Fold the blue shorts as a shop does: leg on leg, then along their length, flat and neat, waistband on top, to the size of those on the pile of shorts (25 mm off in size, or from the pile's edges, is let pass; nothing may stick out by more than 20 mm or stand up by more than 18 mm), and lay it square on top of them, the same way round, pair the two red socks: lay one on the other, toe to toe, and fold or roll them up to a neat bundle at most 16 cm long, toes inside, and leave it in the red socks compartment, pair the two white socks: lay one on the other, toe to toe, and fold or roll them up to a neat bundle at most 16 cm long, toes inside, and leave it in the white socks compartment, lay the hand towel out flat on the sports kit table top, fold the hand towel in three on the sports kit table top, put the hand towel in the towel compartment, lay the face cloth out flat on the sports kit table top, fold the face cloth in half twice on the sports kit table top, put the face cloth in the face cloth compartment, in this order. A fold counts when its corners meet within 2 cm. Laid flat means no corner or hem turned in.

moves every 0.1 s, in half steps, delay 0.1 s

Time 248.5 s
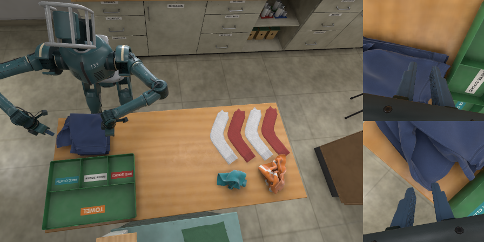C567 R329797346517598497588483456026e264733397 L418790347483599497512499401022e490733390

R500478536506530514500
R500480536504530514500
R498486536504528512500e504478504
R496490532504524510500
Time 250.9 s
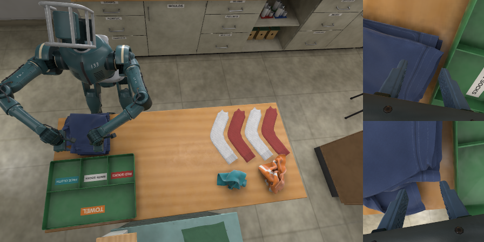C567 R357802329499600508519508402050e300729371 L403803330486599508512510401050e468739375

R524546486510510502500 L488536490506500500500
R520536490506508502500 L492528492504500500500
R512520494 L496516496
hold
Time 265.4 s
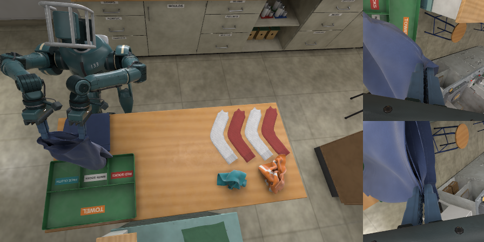C567 R381700310502577436504436423005e332692389 L417699310491576435503435424003e464699392

hold
hold
hold
hold
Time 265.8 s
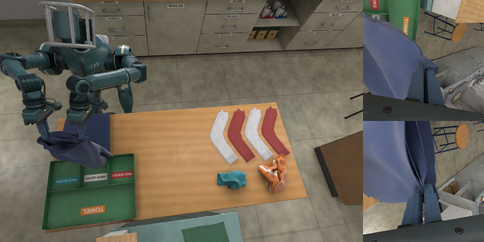C567 R381700310502577436504436423005e332692389 L417699310491576435503435424003e464699392

hold
hold
R500498502
hold
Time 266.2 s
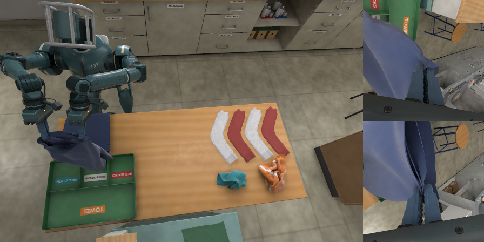C567 R381700310502577436504436423005e332692389 L417699310492576435503435424003e464699392

hold
hold
hold
hold
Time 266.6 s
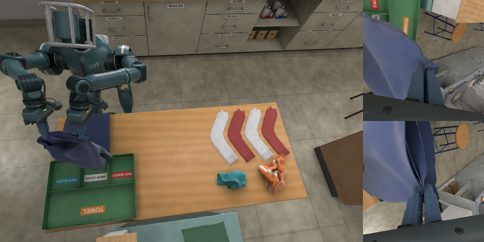C567 R381700310502577436504436423005e332692389 L417699310492576435503435424003e464699392

hold
hold
hold
hold
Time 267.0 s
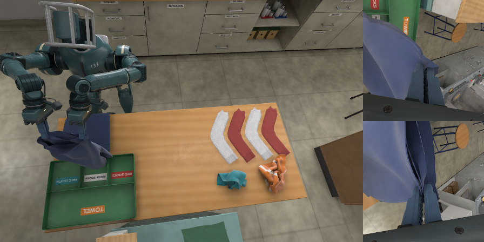C567 R381700310502577436504436423005e332692389 L417699310491576435503435424003e464699392

hold
hold
hold
hold
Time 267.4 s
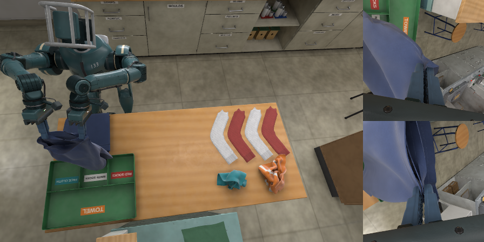C567 R381700310502577436504436423005e332692389 L417699310491576435503435424003e464699392

hold
hold
hold
hold
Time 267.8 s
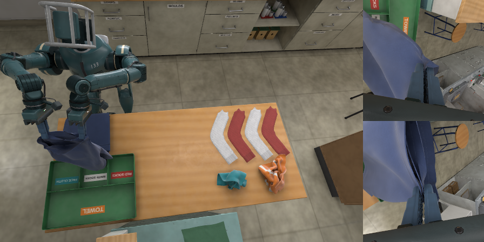C567 R381700310502577436504436423005e332692389 L417699310491576435503435424003e464699392

hold
hold
hold
hold
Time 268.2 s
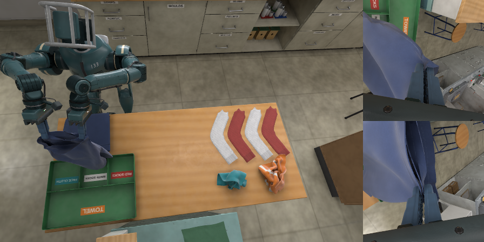C567 R381700310502577436504436423005e332692389 L417699310491576435503435424003e464699392

hold
hold
hold
hold
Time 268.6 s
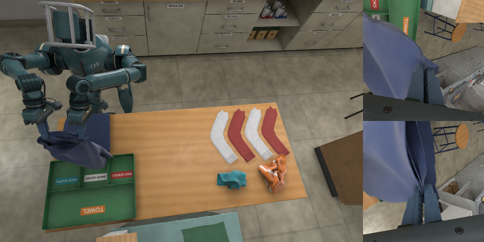C567 R381700310502577436504436423005e332692389 L417699310491576435503435424003e464699392

hold
hold
hold
B500501500
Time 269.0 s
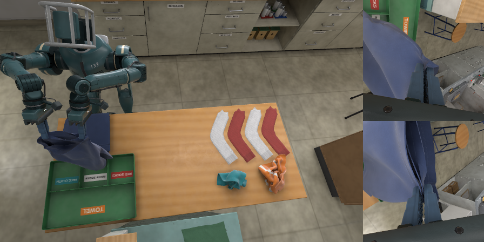C567 R381700310502577436504436423005e332692389 L417699310491576435503435424003e464699392

B501504501
B501508501
B502511501
B502514501
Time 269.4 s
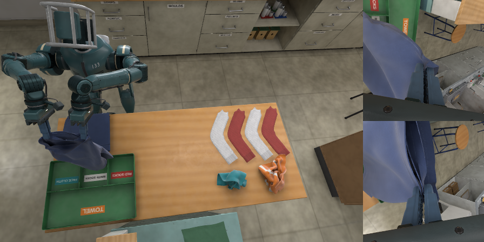C567 R383699310502577436504436423005e333692389 L418699310492576435503435424003e466699392

B503517502
B503520502
B504522502
B504525503
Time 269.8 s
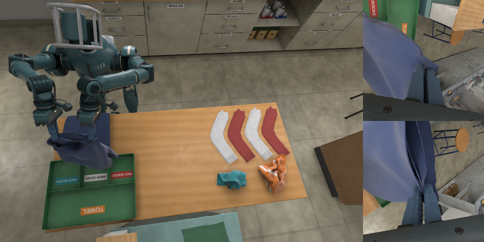C567 R391700309502577436504436423005e341692388 L426699309492576435503435424003e473699391

B505528503
B505530503
B505532503
B505534504
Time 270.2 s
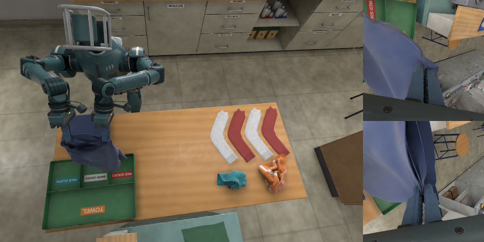C567 R406700307503577436505436423005e353692386 L441699308493576435504435424003e485699390

B506536504
B506537504
B506538504
B507539504
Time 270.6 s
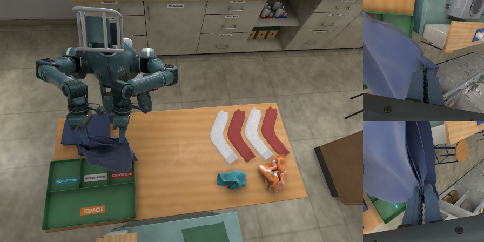C567 R423700305503577436506436423005e369692384 L458699307493576435505435424003e501699390

B507540504
B507540505
B506541505
B506541504
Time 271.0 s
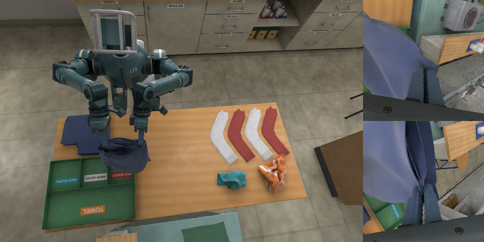C567 R442700304504577436507436423005e387692381 L477699305494576435506435424003e519699389

B506540504
B507539504
B507538504
B506537504
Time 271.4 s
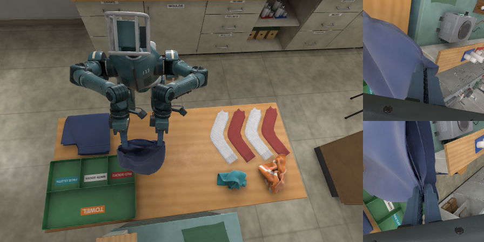C567 R461700303505577436508436424005e405692380 L496699305495576435507435424003e537699389

B506536504
B506534504
B505532503
B504530503
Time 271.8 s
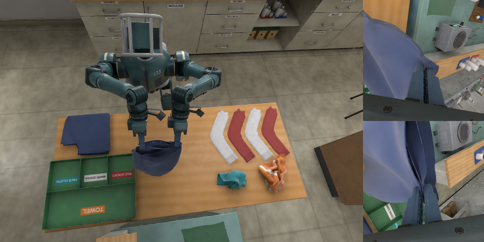C567 R478700302506577436509436424005e421692378 L513699304496576435508435424003e553699389

B504527503
B504525503
B504522502
B504519502
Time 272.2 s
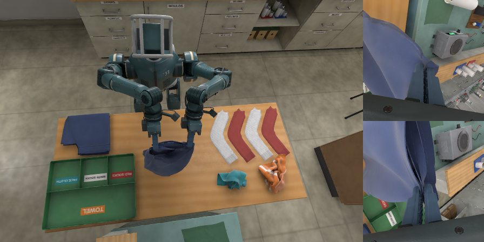C567 R491700301506577436509436424005e434692377 L526699304496576435508435424003e566699389

B503516502
B502513502
B501510501
B501507500
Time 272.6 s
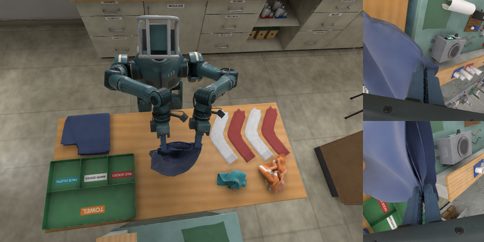C567 R497700301506577436510436424005e441692376 L532699304496576435509435424003e573699389

B501504500
hold
hold
hold
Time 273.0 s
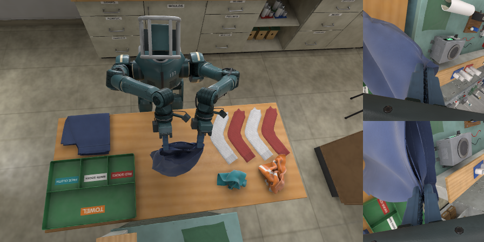C567 R499700301507577436510436424005e444692376 L534699303497576435509435424003e575699389

hold
hold
hold
hold
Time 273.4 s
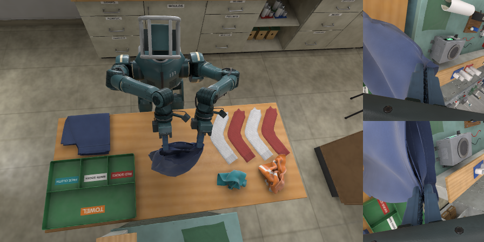C567 R499700301507577436510436424005e444692376 L534699303497576435509435424003e575699389

hold
hold
hold
hold
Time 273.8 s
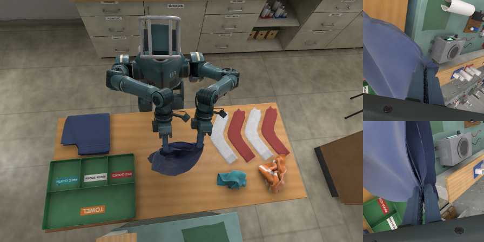C567 R499700301507577436510436424005e444692376 L534699303497576435509435424003e575699389

hold
hold
hold
hold
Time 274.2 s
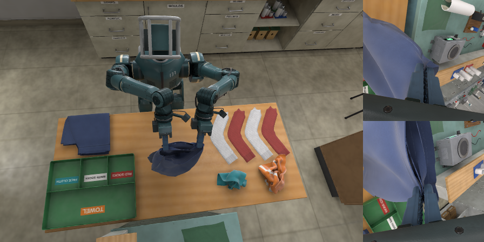C567 R499700301507577436510436424005e444692376 L534699303497576435509435424003e575699389

hold
hold
hold
hold
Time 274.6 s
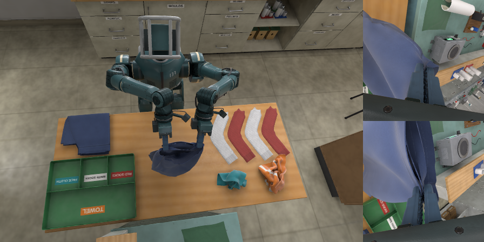C567 R499700301507577436510436424005e444692376 L534699303497576435509435424003e575699389

hold
hold
hold
hold
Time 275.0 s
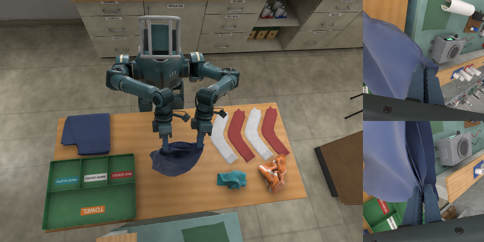C567 R499700301507577436510436424005e444692376 L534699303497576435509435424003e575699389

hold
hold
hold
hold
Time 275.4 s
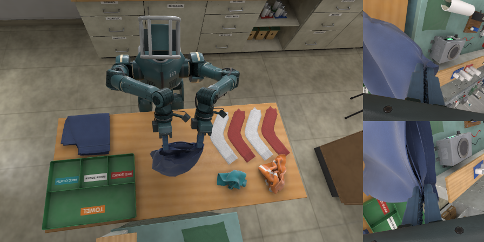C567 R499700301507577436510436424005e444692376 L534699303497576435509435424003e575699389

hold
hold
hold
hold
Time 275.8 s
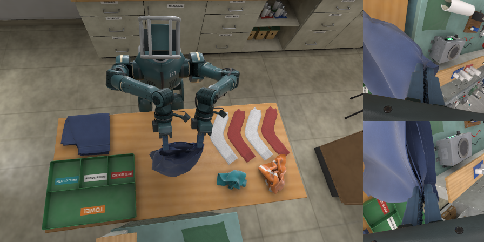C567 R499700301507577436510436424005e444692376 L534699303497576435509435424003e575699389

hold
hold
hold
hold
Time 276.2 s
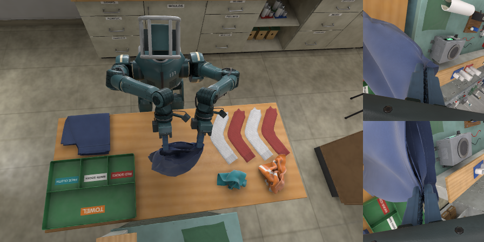C567 R499700301507577436510436424005e444692376 L534699303497576435509435424003e575699389

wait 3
R503508488496500500500 L505510490498500500500
R506518474494500500500 L509520481494500500500
R508530470494500498500 L512530475492500499500
R510538477492500497500 L509536481492500501500
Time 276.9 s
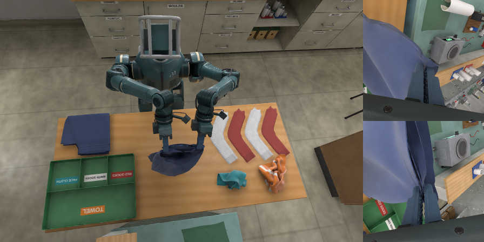C567 R500701298507576435510435425005e444693375 L535701302497575434509434425003e577701388

R502540494 L502538498
R499540512 L499538514
R496540530502500500500 L496540528
R495540540 L495540538502500500500
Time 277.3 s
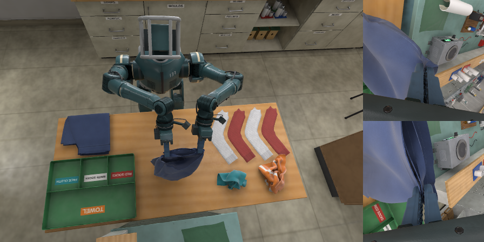C567 R501709296507573432509432427005e438695373 L536708300496572431509432428003e583705388

R495540544502500500500 L497538544
R495536542504500500500 L497534546504500500500
R497532542 L497534546506500500500
R497528544506500500500 L497530544506500500500
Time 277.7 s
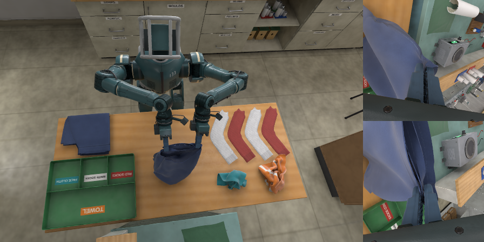C567 R500719305507574434509433426005e431693374 L535718309496573432509432427003e590707392

R497526544506500500500 L495526542506500500500
R495526544506500500500 L493524542506500500500
R495526546506500502500 L495526544506500500500
R495524548506500502500 L495528546506500500500
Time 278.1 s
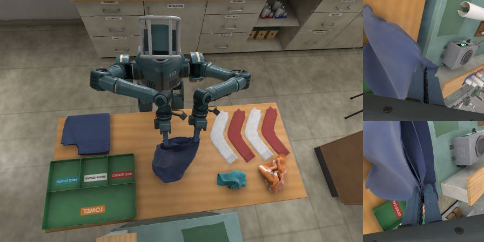C567 R499725314507577437509436424005e426693375 L535724318496576435509436424003e594709395

R495524548506500500500 L495528546506500500500
R495526546506500500500 L495530544506500500500e517502517
R495528544506500500500 L495530544506500502500
R497530542508500501500 L495530544508500503500
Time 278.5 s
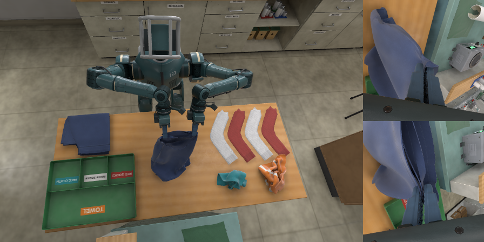C567 R498730324507580440510440421005e423692376 L533730327496579438509439422003e598710398

R495530540508500501500 L495530540510500501500
R495532540510500503500e494498506 L495530536510500501500
R495532540510500503500e494498504 L495532538510500501500
R497534540512500501500e494500500 L497532540510500501500
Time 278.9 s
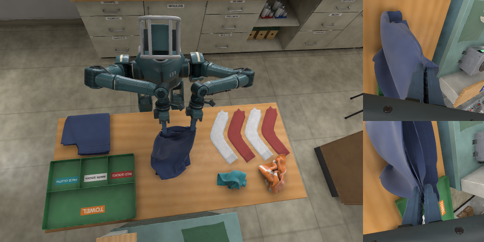C567 R497737332506583445510444418005e421692377 L532736336495582443510444418003e601712400

R497534540512500501500e496498502 L495530542512500501500
R499534542512498501500e505482520 L493530542512500501500
R499534542510498503500e509466541 L495530540510500503500
R497536542510500501500e511462547 L497532540510500503500
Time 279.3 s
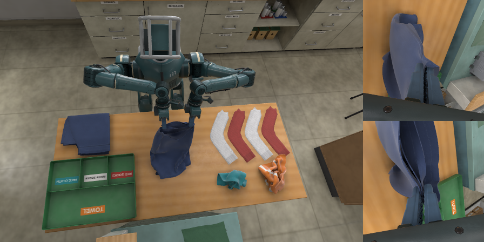C567 R497744341506587451511451413005e420690379 L531743344495586450510450414003e602713401

R495532538510502501500e509472537 L497530536510500501500
R496524530510500501500e508482527 L498526530510500501500
R496518522508500501500e505490516 L500522524
R499514518506500500500e505492510 L501516520506500500500
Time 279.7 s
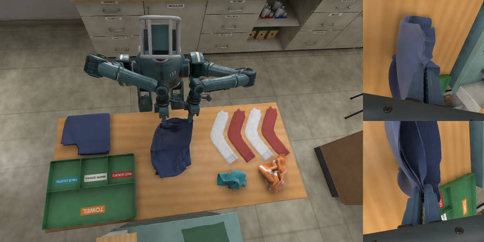C567 R496751349505590457511457410005e422684387 L531749352494589455511456411003e604714402

R499508510e504496506 L501508512
hold
R498500500
hold
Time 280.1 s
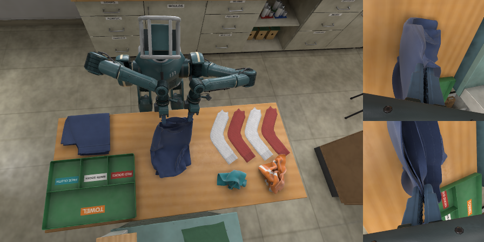C567 R496753351505591459511459409005e423683388 L531752355493590458511458410003e605715403

hold
hold
hold
R502500500 L500500498
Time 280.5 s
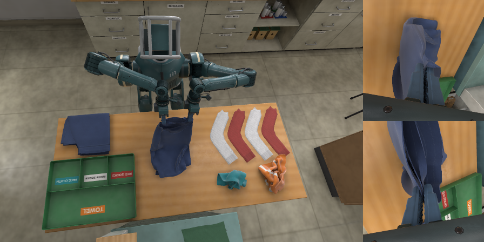C567 R496753351505591459511459409005e423683388 L531752355493590458511458410003e605715403

R502500498 L500500496 B498500500
R500500494 L500500494 B497500500
R501500492 L501500492 B495500500
R501498488 L501500488 B494500500
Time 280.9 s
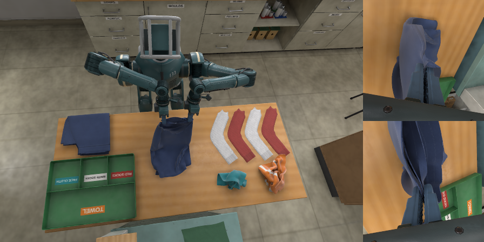C567 R496753351505591459511459409005e423683389 L531752354493590458511458410003e605715403

R501500486 L501500486 B493500500
R501500484 L501498484 B492500500
R503500482 L501500482 B491500500
R503498480 L503500480 B489500500
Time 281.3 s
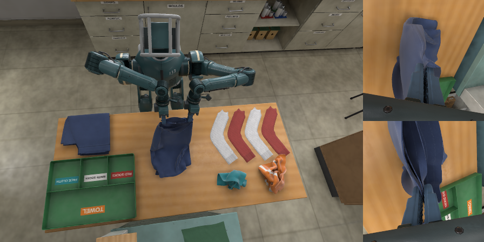C567 R496753351505591459511459409005e423684390 L531752354494590458511459410003e604716405

R502498478 L504500476 B488500500
R502500474 L504498474 B487500500
R504500472 L502498474 B486500500
R504500470 L502500472 B486500500
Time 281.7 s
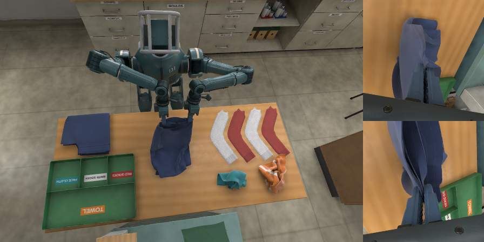C567 R496753351505591460511459409005e423685393 L531752354494590458511459410003e602716408

R504498472 L504500470e494498494 B485500500
R504498470 L504500468 B484500500
R504500468 L504498470 B484500499
R504500468 L504498468 B484500499
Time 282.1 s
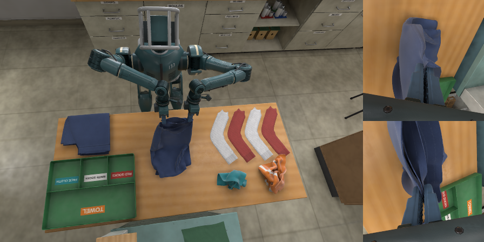C567 R496753351505591460511459409005e424687396 L531752354493590458511459410003e600716412

R504500466 L504500466 B483500500
R504500466 L504500466 B482500500
R504498468 L504498468 B482500500
R502498466 L504500466 B483500500
